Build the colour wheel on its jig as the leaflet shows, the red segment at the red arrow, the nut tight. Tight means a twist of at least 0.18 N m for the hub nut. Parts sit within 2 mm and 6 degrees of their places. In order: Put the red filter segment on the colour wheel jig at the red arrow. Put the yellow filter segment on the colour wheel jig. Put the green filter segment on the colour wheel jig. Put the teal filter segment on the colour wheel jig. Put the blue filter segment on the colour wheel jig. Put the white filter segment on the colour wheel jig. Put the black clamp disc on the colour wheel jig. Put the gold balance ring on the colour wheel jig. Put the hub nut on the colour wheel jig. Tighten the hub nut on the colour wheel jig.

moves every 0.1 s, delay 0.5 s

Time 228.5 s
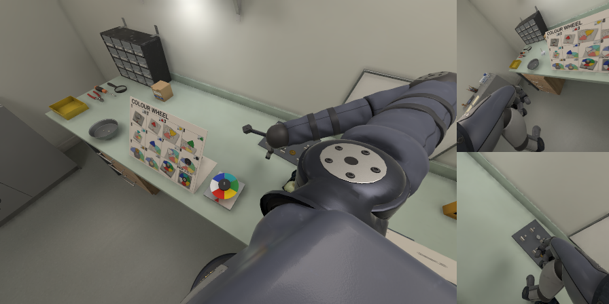C552 R545640361500600500540500592020t516522606i517571606m507544573r490540565l479539559e602552324 L379593274500600500537500407031t516485607i516421608m506456574r490460566l479461559e377567175 E455552

R537530522
R530536518
R519539513
R509537508
R503532504e481508527
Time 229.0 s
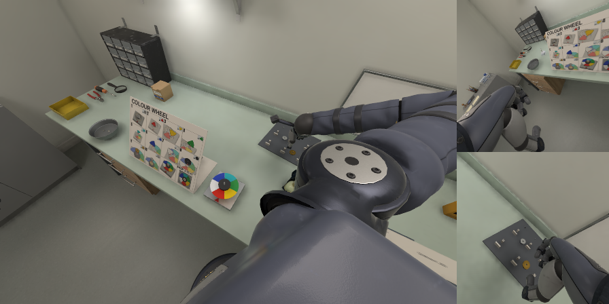C552 R571644376500600500540501592023t516520606i516573608m506544574r490541566l479539560e610549310 L379593274500600500537500407031t516485607i516421608m506456574r490460566l479461559e377567175 E455552

R500525501e482505525
R500517499e487504518
R500510499e492503511
R500505499e496501505
hold
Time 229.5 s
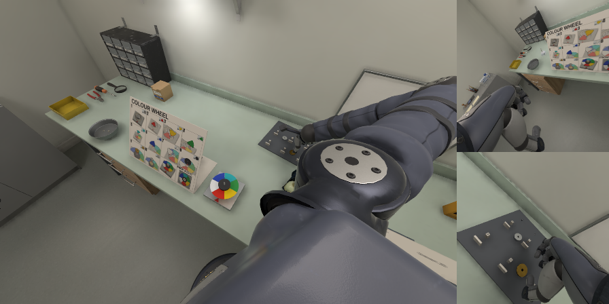C552 R582664384499600500540501592023t517520606i516573608m506544574r490541566l479539560e605552320 L379593274500600500537500407031t516485607i516421608m506456574r490460566l479461559e377567175 E455552

hold
hold
R501504500
R502510500
R501513500
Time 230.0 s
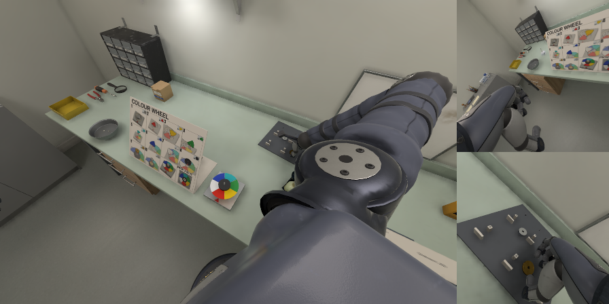C552 R582671384500600500540500592023t517520606i516573608m506544574r490541566l479539560e598554328 L379593274500600500537500407031t516485607i516421608m506456574r490460566l479461559e377567175 E455552

R500512500
R501508500
R501505499
hold
R500501500
hold
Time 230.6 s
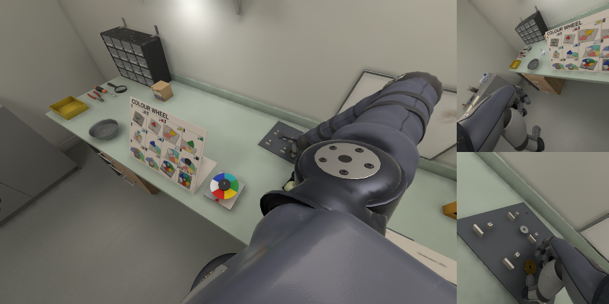C552 R583673384500600500540500592023t517520606i516573608m506544574r490541566l479539560e596556331 L379593274500600500537500407031t516485607i516421608m506456574r490460566l479461559e377567175 E455552

hold
hold
hold
Rt500504500i500496501
Rt501505500
